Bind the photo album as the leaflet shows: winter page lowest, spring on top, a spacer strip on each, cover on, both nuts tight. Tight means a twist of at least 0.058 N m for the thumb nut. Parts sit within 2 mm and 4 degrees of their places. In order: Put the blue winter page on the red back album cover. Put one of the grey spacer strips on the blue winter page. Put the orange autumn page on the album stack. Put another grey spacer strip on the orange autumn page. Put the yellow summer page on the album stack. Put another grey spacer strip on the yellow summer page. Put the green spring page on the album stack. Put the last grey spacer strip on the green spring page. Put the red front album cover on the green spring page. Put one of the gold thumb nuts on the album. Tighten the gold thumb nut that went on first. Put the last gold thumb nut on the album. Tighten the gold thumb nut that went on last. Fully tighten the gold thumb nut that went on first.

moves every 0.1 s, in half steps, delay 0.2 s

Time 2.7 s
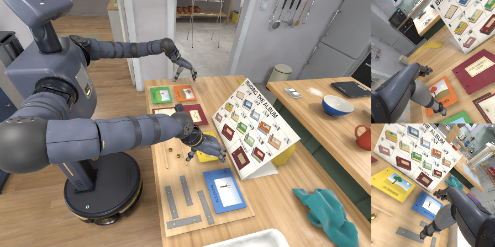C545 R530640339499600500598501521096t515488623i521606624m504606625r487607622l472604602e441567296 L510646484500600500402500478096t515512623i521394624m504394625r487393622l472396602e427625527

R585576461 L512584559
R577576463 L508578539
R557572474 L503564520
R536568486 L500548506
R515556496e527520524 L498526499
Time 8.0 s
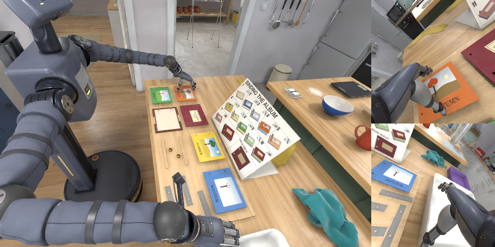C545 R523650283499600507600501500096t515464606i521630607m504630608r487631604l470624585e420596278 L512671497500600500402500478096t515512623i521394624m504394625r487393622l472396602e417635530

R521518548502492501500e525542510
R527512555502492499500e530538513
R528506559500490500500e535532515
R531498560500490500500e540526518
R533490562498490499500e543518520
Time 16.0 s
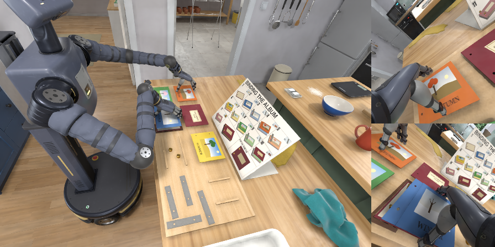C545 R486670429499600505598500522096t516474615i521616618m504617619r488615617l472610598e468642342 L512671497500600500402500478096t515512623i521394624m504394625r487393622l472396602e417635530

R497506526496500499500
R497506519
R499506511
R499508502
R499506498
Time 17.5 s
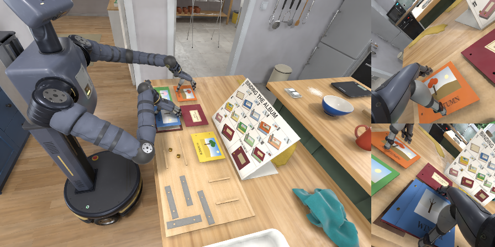C545 R485673434500600502598499522096t516474615i521616618m504617619r488615617l472610598e468644348 L512671497500600500402500478096t515512623i521394624m504394625r487393622l472396602e417635530

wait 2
R500514500t499501500i500493503m501500500r500494502
R499530498502500501500
R499532498
R499526498i500494503m500498501r500496502
R500514500
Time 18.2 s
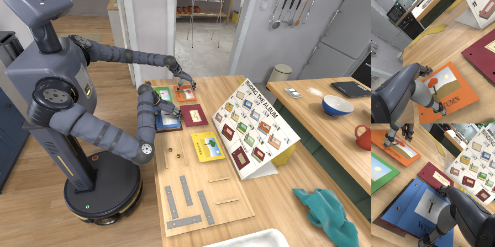C545 R485677433499600503598500522096t517474615i521615618m505617619r487614617l472610598e466646347 L512671497501600500402500478096t515512623i521394624m504394625r487393622l472396602e417635530

hold
Rm499499500r501494502
hold
R500504500i500495502m500499500r501495502
Rt499500500i500499500m500500501r500499501
Rt500499500i500501500m500501500r500501500l500501499
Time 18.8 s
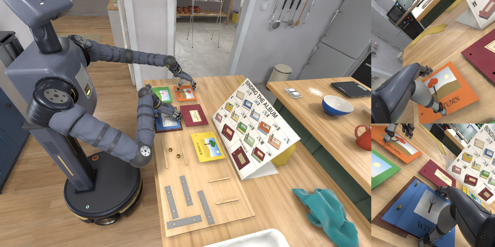C545 R486679434500600503598499522096t516474615i521616618m504616619r487615617l472610598e466647347 L512671497501600500402500478096t515512623i521394624m504394625r487393622l472396602e417635530

R500502500501500502500t500497498i500502498m500502498r500502498l500502498
Rt500497498i500503498m500503497r500503497l500504497
Rt500495496i500505496m500505496l500505496
Rt499493493i500511491m500510492r500514489l498511489
Rt499495495m500509493r500511491
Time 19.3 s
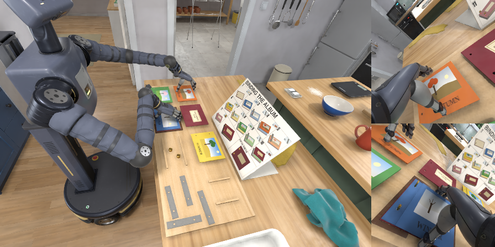C545 R486680434500600503598499522096t516470612i521619616m504620616r487618615l472614595e466647347 L512671497500600500402500478096t515512623i521394624m504394625r487393622l472396602e417635530

Rr500509492
Rl499505494
Rl499503496
Rl499503496
R500494500l499503496
R501468498e511484501
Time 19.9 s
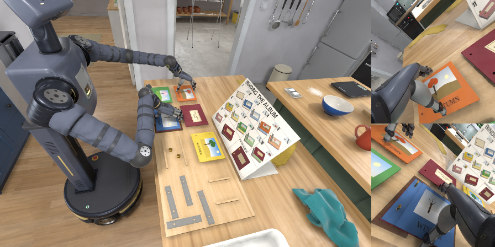C545 R486680434500600504598500522096t515465607i521629608m504629609r487630605l471621588e466647347 L512671497501600500402500478096t515512623i521394624m504394625r487393622l472396602e417635530

R502442491e518472499
R508430467e517466477
R511436447
R508462459
R504488482
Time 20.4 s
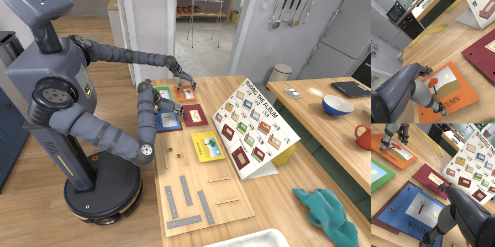C545 R487668429500600504598499522096t515465607i521629608m504629609r487630605l470622587e468642345 L512671498500600500402500478096t515512623i521394624m504394625r487393622l472396602e417635530

hold
R501500502
hold
hold
Ri500499501m500499500
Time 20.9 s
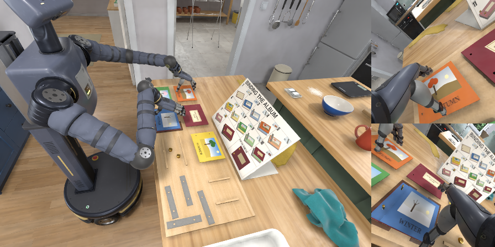C545 R488665425500600503598500522096t515465607i521629608m504629609r487630605l470622587e469640340 L512671497500600500402500478096t515512623i521394624m504394625r487393622l472396602e417635530

Rt500505505i498494506m499480506r500491505l499502498
Rt501511510i496488510m500445502r500458510l501481514
Rt499518513i495481513m501423477r501420488l505441515
Rt499519511m502437462r502423465l509420488
Rt501513507i498488507r505453456l507438460
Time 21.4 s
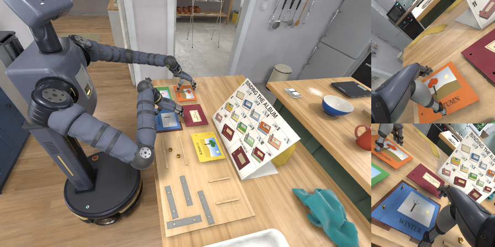C545 R487665425500600504598500522096t516474616i517618617m504576611r484587614l471601602e469640340 L512671497500600500402500478096t515512623i521394624m504394625r487393622l472396602e417635530

Rr503487472l507472460
Rt501502501m501498494r500498490l501496478
Rt499501500m501499497l501500494
R503500479500494500500t499509501i500493501r500500495l500500496
R511500441500486500500t499514501i499488501
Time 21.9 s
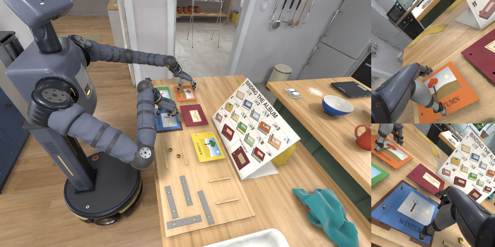C545 R487665425500600504598500522072t516487623i516604624m506544576r490540571l478539561e469640340 L512671497500600500402500478096t515512623i521394624m504394625r487393622l472396602e417635530

R518500404500476500500t500515502i500488501m500500499l500500499
R524498380502466499500t500510501i500493499e443458348
R525498371502458499500i500492490e424440340
R523500368500454500500t500500497i500490485e409430353
R521502370499450498500t500504494i500489483e400426374
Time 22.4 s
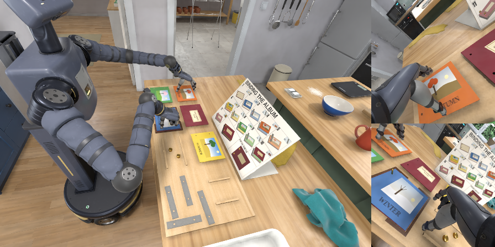C545 R492665404499600503591499541048t515504626i515590625m507544574r490540566l478539559e462635318 L512671497500600500402500478096t515512623i521394624m504394625r487393622l472396602e417635530

R521500370499448498500t500509487i501490490e403424400
R522496372500446500500t501511484i501494496
R521494378500448500500t501510487
R523494384499448498500t501510493i501497500
R523496384499446498500t499499502i501496499m500500499l501500500
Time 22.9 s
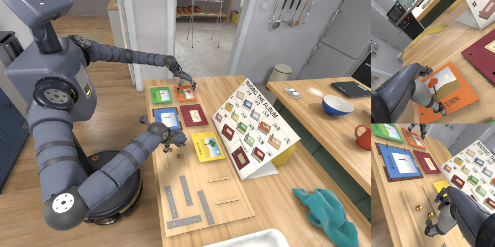C545 R498664367499600502559499581028t516516609i516574608m507544574r490540566l478539560e434613285 L512671497501600500402501478096t515512623i521394624m504394625r487393622l472396602e417635530

R522496380500446500500t500501499i500498500m499500500
R523498376500446500500i500499499
R522498374500446500500t500505496i500497499m500500499r500500498l500500499
R522500374499448498500t500500499i500501500m500500501r501500500l500501500
R520502374498452499500t500500499i500499500m501500500l500500501
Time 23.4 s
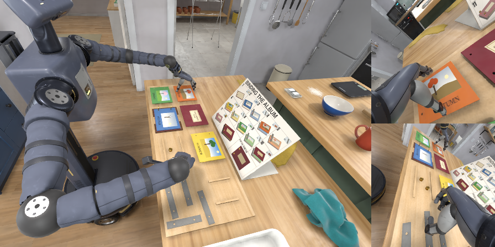C545 R505663334499600502515498599023t516520607i517571607m506544574r490540566l479539559e431611283 L512671497501600500402501478096t515512623i521394624m504394625r487393622l472396602e417635530

R520512381496458501500t500502500i500498500m500500499r500500499l500500499
R519524393496466501500t500501500i500501500m500499500r499500500l500500501e550518530
R511544418496476501500t500501500i500499500m500500499l500500499
R505554443496486501500t501501500i500502500m500500501r500500501l500500501
R502552462
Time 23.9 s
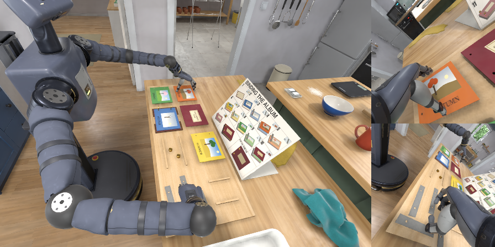C545 R509667306501600502483499599020t516522606i517570607m506543574r490540565l479539559e439615287 L512671497501600500402501478096t515512623i521394624m504394625r487393622l472396602e417635530

R503538474t500501500
R501520487
hold
hold
R498514501
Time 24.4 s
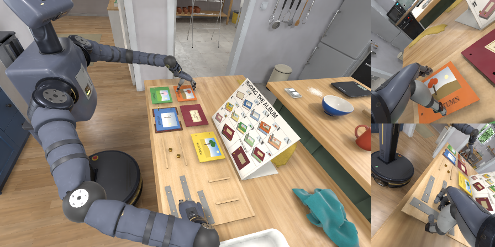C545 R510676298500600500479500598020t517523606i517571607m506544574r490540566l478539560e444619292 L512671497500600500402500478096t515512623i521394624m504394625r487393622l472396602e417635530

R498528501
R499530502
R501520502
R501510502
hold
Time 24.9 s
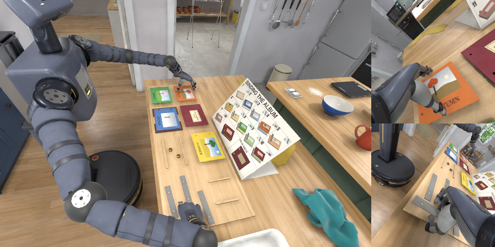C545 R510682298500600500479500598020t517523606i517571607m506544574r490540566l478539560e445621292 L512671497500600500402500478096t515512623i521394624m504394625r487393622l472396602e417635530

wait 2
R499500498t500505501i500496501
R500502500
Ri500495500
Ri501495500
Rt501501499i501495500
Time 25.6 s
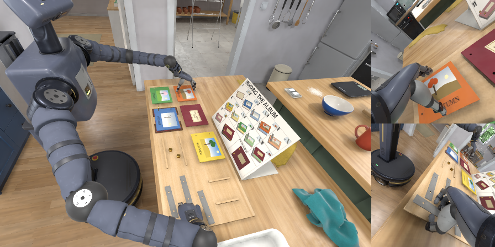C545 R510682298500600500479500598014t517526607i517568608m506544574r490540566l478539560e445621293 L512671497501600500402500478096t515512623i521394624m504394625r487393622l472396602e417635530

R499502498t501502499i501495500
Rt500503499i500495500
Rt500499500i499500500
Rt500502499i500498499m500500499r500500499l501500499
Rm500500497r500500497l501500497
R500502500t500503499i500497499
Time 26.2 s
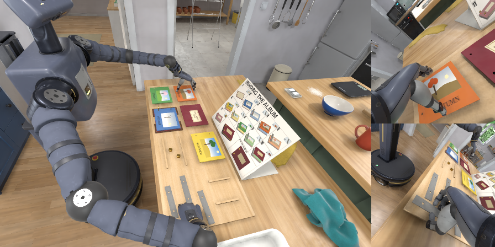C545 R510682298500600500479500598011t517528607i518563608m506544574r490540566l478539560e445621293 L512671497501600500402501478096t515512623i521394624m504394625r487393622l472396602e417635530

Ri501495499m500500497r500500497
Rt501503499m500500497r500500497l500500497
Rt500503498m500500497
Rm500500497r500500497
Rm500500497l500501498
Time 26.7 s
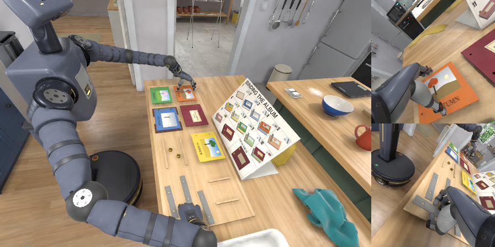C545 R510682298500600500479500598010t517528607i518563608m506544570r490540562l479539556e445621293 L512671497501600500402501478096t515512623i521394624m504394625r487393622l472396602e417635530

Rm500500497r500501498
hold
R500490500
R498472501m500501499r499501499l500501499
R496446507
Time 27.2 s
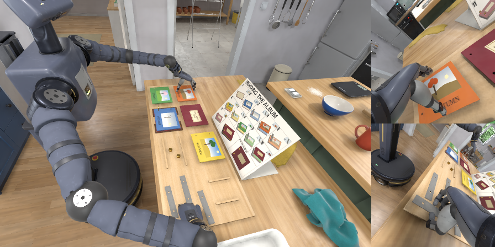C545 R510682298500600500479500598010t518529607i518563608m506544565r490541559l479540553e445621293 L512671497501600500402500478096t515512623i521394624m504394625r487393622l472396602e417635530

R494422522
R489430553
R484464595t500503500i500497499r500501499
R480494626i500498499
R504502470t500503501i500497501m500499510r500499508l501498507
